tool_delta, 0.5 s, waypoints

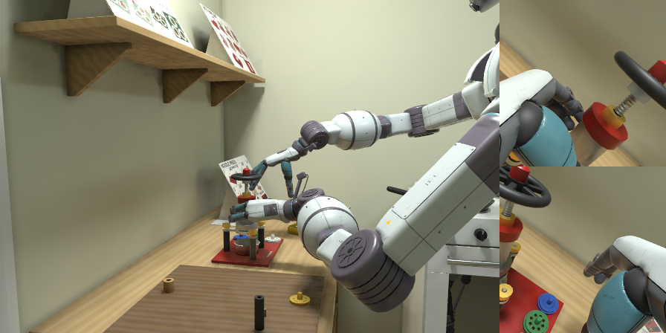R 78 262 1479, -17 98 3, -97 -17 15, 119, tips 21 -14 152, 30 130 154, 6 130 154. L -11 310 1314, -40 34 85, 91 0 42, 69, tips 22 -13 153, 30 -102 155, 6 -103 155. Base. Camera 457, 0 12 99, 100 1 0

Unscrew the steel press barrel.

R500500499t500500500i500500500m500500500 L501496501437500523501t500500500i500500500m500500500 B500500500
